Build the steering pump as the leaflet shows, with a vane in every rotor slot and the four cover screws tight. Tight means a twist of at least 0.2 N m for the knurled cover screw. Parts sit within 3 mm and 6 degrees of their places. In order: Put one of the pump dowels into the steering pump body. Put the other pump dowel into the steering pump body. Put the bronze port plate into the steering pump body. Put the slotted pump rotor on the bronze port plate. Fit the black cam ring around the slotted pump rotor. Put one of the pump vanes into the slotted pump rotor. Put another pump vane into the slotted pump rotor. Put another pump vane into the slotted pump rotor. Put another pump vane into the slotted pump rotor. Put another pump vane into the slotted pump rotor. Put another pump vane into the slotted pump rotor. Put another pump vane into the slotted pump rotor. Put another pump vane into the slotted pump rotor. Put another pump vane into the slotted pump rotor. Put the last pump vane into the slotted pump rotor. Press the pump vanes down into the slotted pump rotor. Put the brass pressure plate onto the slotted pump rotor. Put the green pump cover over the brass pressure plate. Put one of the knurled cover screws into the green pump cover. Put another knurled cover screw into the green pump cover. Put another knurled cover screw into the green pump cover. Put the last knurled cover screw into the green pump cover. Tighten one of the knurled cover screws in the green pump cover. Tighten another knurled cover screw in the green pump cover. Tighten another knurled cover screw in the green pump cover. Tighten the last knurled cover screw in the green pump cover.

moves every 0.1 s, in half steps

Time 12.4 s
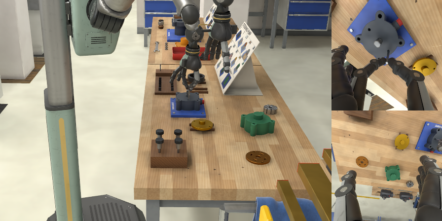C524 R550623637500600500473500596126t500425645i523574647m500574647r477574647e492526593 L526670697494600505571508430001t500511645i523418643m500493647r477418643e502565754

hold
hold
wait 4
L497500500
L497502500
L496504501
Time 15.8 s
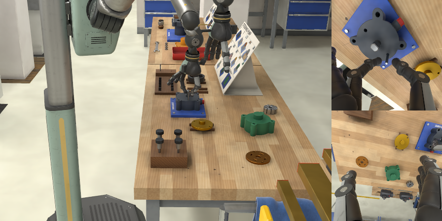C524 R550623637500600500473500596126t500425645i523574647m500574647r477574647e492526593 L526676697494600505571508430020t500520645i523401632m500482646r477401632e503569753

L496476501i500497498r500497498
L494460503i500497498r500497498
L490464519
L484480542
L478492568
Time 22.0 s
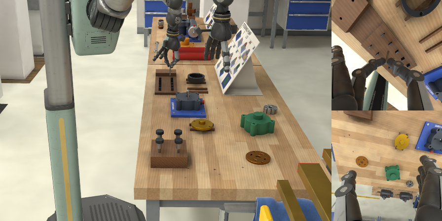C524 R550622637500600500473500596126t500425645i523574647m500574647r477574647e492526593 L507672775494600506571509430002t500510645i523409639m500491646r477409639e472568823

R497500500 L529488401e573472423
L529486401e565480426
L529486401e561494424
L529488401e555498424
L528488402
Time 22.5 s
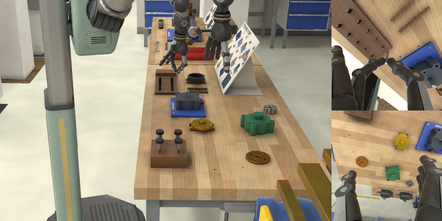C524 R550623637500600500473500596126t500425645i523574647m500574647r477574647e492527593 L516669747494600506571509430002t500510644i523409639m500491646r477409639e490564801

L528486402499500499500e543486413
L529488404t500496499m500507498e536476406
L529490407t500497499i500498498m500505498r500498498
L524494416i500497498r500497498
L521500433
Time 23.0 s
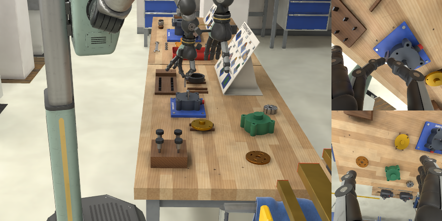C524 R550623637500600500473500596126t500425645i523574647m500574647r477574647e492527593 L524666721494600506571509430002t500510645i523408638m500490646r477408638e499561776

L512512462i500500499r500500499
L503522489i500498499r500498499
L499516501i500499499r500499499
Li500502501r500502501
Li500502501r500502501
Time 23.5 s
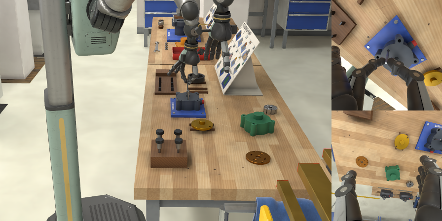C524 R550623637500600500473500596126t500425645i523574647m500574647r477574647e492526593 L526670716494600506571508430002t500510645i523406636m500490646r477406636e501564771

Li500502501r500502501
L497498500
hold
L497498503
L496498504
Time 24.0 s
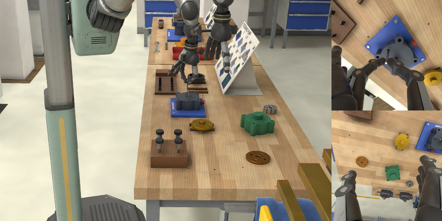C524 R550623637500600500473500596126t500425645i523574647m500574647r477574647e492527593 L526670716494600506571508430002t500510645i523409638m500490646r477409638e501564771

hold
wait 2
L499500501
L501500501500500503500
L501502501500500506500
L500506500
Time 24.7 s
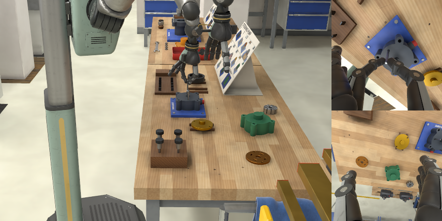C524 R550623637500600500473500596126t500425645i523574647m500574647r477574647e492527593 L526670716492600506571510430002t500510645i523409638m500490646r477409638e501565771

L499508501
L497508503
L497508503
L497508503
L499508501
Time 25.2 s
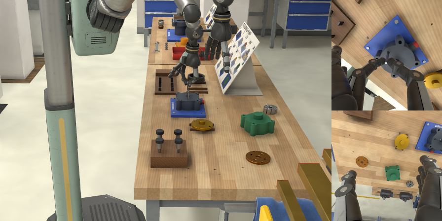C524 R550623637500600500473500596126t500425645i523574647m500574647r477574647e492527593 L526673716492599506571510430002t500510645i523409638m500490646r477409638e502567770

L497508500
L497510500
L499508501
L499506501
hold
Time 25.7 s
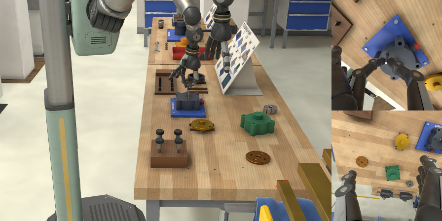C524 R550623637500600500473500596126t500425645i523574647m500574647r477574647e492527593 L526676716492599506571510430002t500510645i523409638m500490646r477409638e502568770

hold
hold
Lt500498499m500503499
Lt500499500m500501500
Lt500501500m500499500
Lt500501500
